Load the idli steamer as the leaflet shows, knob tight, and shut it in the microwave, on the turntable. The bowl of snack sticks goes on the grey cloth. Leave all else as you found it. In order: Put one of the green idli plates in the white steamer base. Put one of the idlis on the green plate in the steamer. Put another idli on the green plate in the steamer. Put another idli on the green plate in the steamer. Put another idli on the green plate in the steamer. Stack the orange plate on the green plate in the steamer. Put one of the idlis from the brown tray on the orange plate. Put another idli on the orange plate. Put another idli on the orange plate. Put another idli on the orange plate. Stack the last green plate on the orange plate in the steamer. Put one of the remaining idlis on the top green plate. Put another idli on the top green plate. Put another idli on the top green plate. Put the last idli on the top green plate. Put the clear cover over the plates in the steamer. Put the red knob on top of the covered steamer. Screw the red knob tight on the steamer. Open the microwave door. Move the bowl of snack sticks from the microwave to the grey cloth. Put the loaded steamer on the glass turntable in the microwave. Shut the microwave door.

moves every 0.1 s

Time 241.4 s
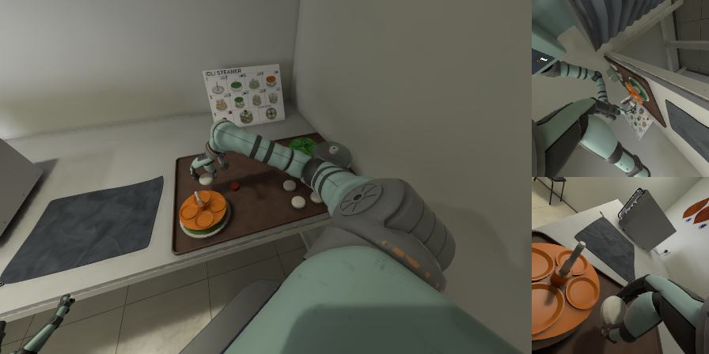C547 R448616352500600501400500501043t513512604i518567605m503568605e540593339 L395602258466521592406500465080t513510603i518411604m503410605e401575141 E456547

R494494456499486500500
R496495467499489500500
R498497481499493500500
R500499493499497500500
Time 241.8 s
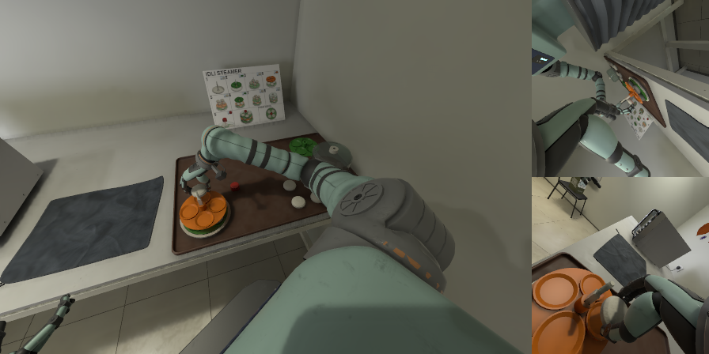C547 R446614340500600501401500487043t514512604i518567605m503568605e538593339 L395603259466521592406500465080t513510603i518411604m503410605e401575141 E456547

hold
R501499500499499500500
hold
hold
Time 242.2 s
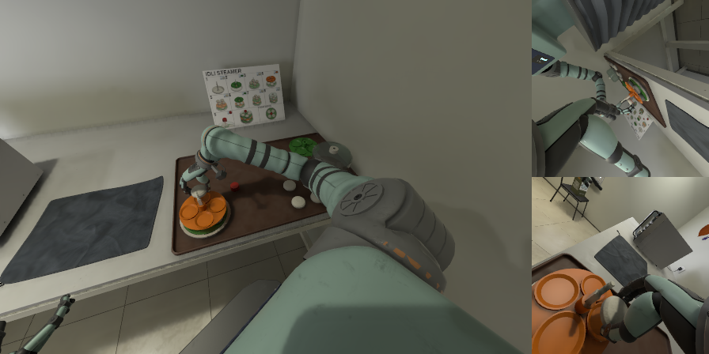C547 R446614340500600500401500486043t514512604i518567605m503568605e537593339 L395603258466521592406500465080t513510603i518411604m503410605e401575141 E456547

R500508501
R499517504
R499516503
R500510501t500509499i499494499m500497499
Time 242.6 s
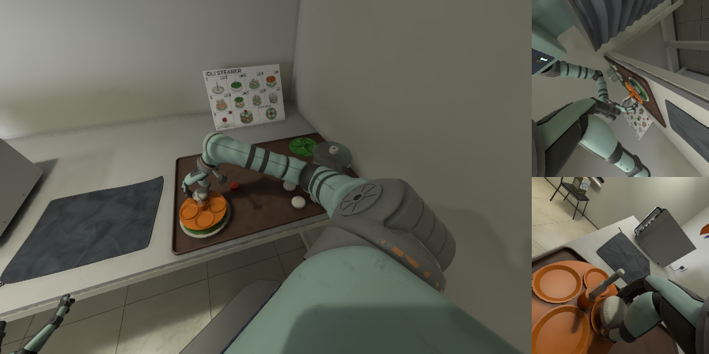C547 R445621341500600499401500486043t514512604i518567605m503568605e537596337 L395603258466521592406500465080t513510603i518411604m503410605e401575141 E456547

R501504500t500503500i500498500m500499500
R502501500t500499500i500501500m500501500
Rt500499500i500501500m500501500
Rt500498500i500502500m500502500
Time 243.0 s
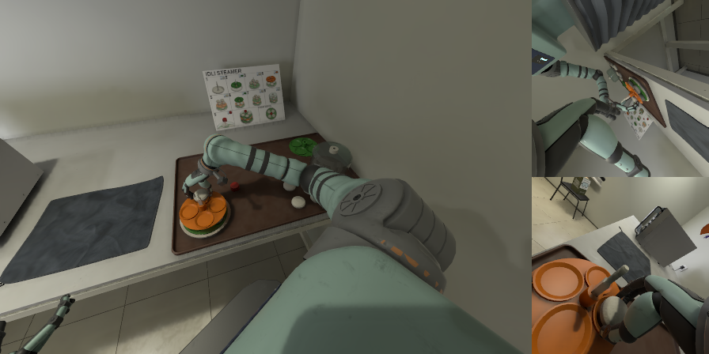C547 R445622341500600500401500486046t513510604i518569605m503569605e538597336 L395603258466521592406500465080t513510603i518411604m503410605e401575141 E456547

Rt500498500i500502500m500503500
R501499500t500494500i500505500m500506500
Rt500494500i500506500m500506500
hold
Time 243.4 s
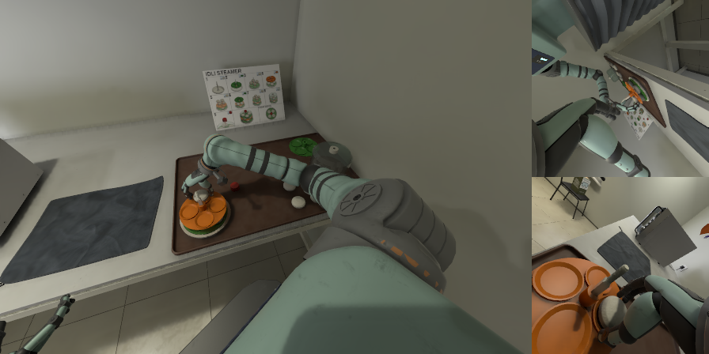C547 R445622341500600500401500486058t513504605i518575605m503575605e538597336 L395603258466521592406500465080t513510603i518411604m503410605e401575141 E456547

Rt499498500
hold
hold
R501494500
R501486499e497496502
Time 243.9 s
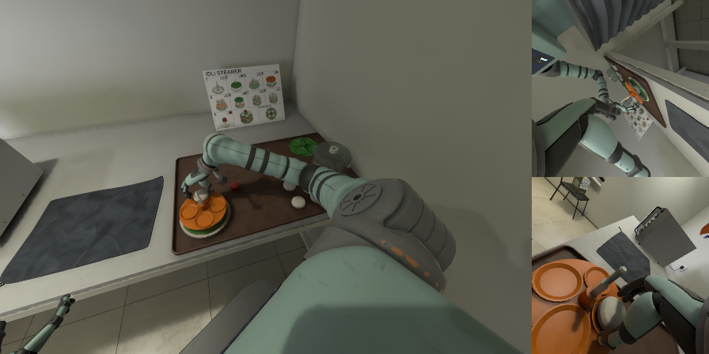C547 R445621342500600500401500486060t513503605i518576605m503576605e537596337 L395603258466521592406500465080t513510603i518411604m503410605e401575141 E456547

R505482501500501500500i499500500
R513484506500503500500
R526490512500506500500t500496500i500504500m500504500
R540495517500509500500
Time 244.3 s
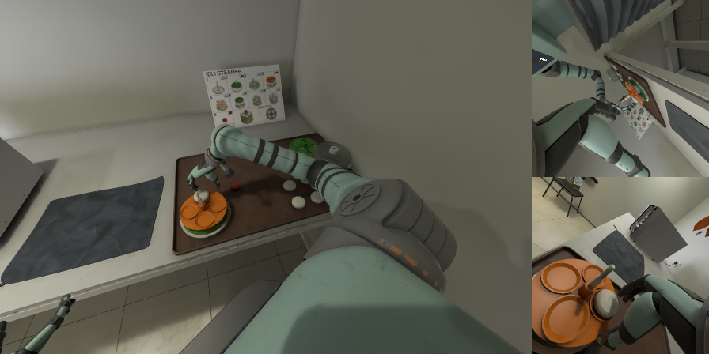C547 R451615344500600500400500491062t512502605i518577605m503577605e543594338 L395603258466521592406500465080t513510603i518411604m503410605e402576141 E456547

R548497519500511500500i500503500e545497496
R550497519500511500500e546496493
R551499518500512499500e547493490
R550502518500512499500
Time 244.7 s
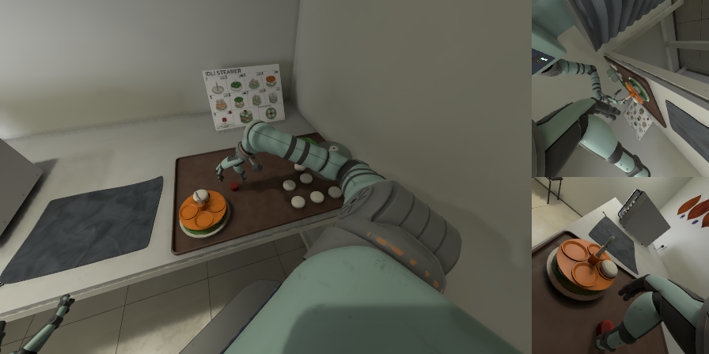C547 R475615354500600500401500511068t512499604i518580605m503580605e563591335 L395602258466521592406500465080t513510603i518411604m503410605e401575141 E456547

R550505518500512499500
R551508516500512500500
R552510513500512500500e541497473
R554512510500512499500e538499469
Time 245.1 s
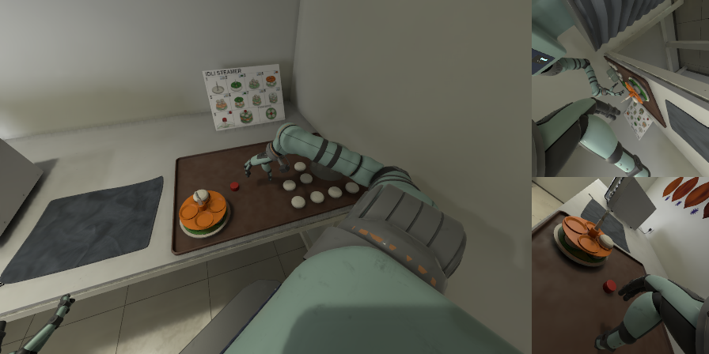C547 R495618360499600500404499527068t512499604i518580605m503580605e583588325 L395603258466521592406500465080t513510603i518411604m503410605e401575141 E456547

R554512509500512499500e535498467
R552511509501512499500e530498467
R547510508501511499500e524499470
R540509506500509499500e518500475
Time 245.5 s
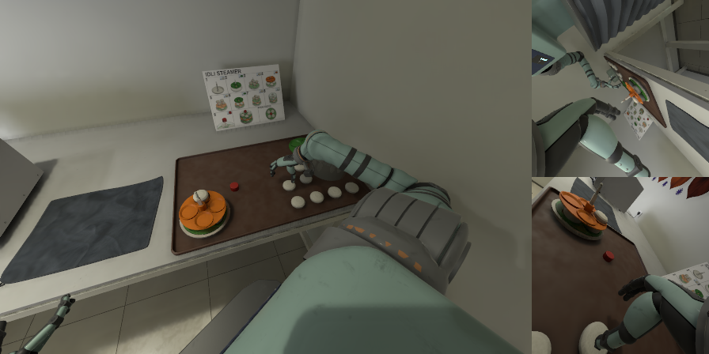C547 R519624364499600501411499545068t513499604i518580605m503580605e596588311 L395603259466521592406500465080t513510603i518411604m503410605e401576141 E456547

R527507504500506499500
R513504502500503499500
R504502501
hold
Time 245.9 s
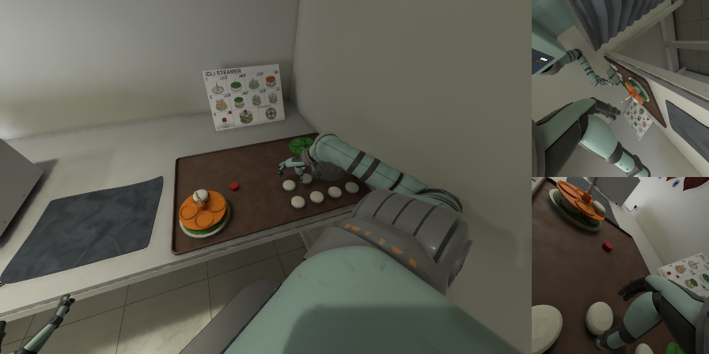C547 R525626365500600500412500548068t513499604i518580605m503580605e599588306 L395602259466521592406500465080t513510603i518411604m503410605e401575141 E456547

hold
hold
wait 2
R500510498
R501520496t500503500i500497500m500497500
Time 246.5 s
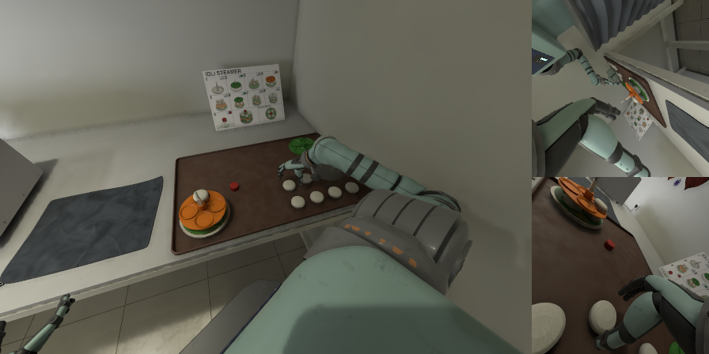C547 R525628365500600500412500548068t513499604i518580605m503580605e599589306 L395602259466521592406500465080t513510603i518411604m503410605e401575141 E456547

R500520497i500498500m500499500
R499515499t500508501i500495501m500497500
R499507500t500501500i500499500m500499500
Rt500505500i500496500m500498500
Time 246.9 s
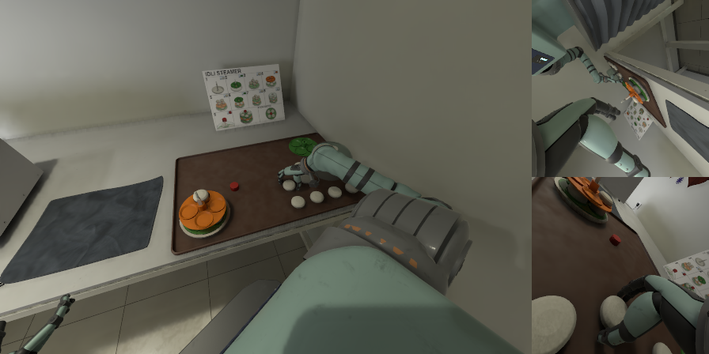C547 R524635364500600500412500548059t513504605i518576606m503577605e597593303 L395602259466521592406500465080t513510603i518411604m503410605e401575141 E456547

Rt500498499i500500499
Rt500502500i500499500m500498500
Ri500499500m500498500
Rt500507500i500492500m500493500
Rt500510500i500489500m500488500
Rt500504500i500498500m500499500
